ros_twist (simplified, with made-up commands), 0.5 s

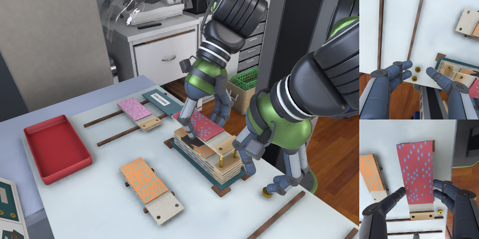R 463 147 109, 0 0 -100, -100 -1 0, 51, tips 0 -34 145, 12 34 147, -12 34 146. L 479 315 117, 0 0 -100, 18 -98 0, 28, tips 0 23 145, 12 -22 146, -12 -22 146. Base. Camera 749 465 446, -46 -66 -60, -81 59 -3

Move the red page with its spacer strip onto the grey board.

right_twist: {linear: {x: 0.028, y: -0.053, z: -0.001}, angular: {x: 0.00, y: 0.00, z: 0.00}}
right_gripper: {position: 0.037}
right_thumb: {thumb_x: 0.000, thumb_y: 0.000, thumb_z: 0.000}
right_index: {index_x: 0.000, index_y: 0.000, index_z: 0.000}
right_middle: {middle_x: 0.000, middle_y: 0.000, middle_z: 0.000}
left_twist: {linear: {x: 0.000, y: 0.000, z: 0.000}, angular: {x: 0.00, y: 0.00, z: 0.00}}
left_gripper: {position: 0.028}
left_thumb: {thumb_x: 0.000, thumb_y: 0.000, thumb_z: 0.000}
left_index: {index_x: 0.000, index_y: 0.000, index_z: 0.000}
left_middle: {middle_x: 0.000, middle_y: 0.000, middle_z: 0.000}
cmd_vel: {linear: {x: 0.000, y: 0.000}, angular: {z: 0.000}}
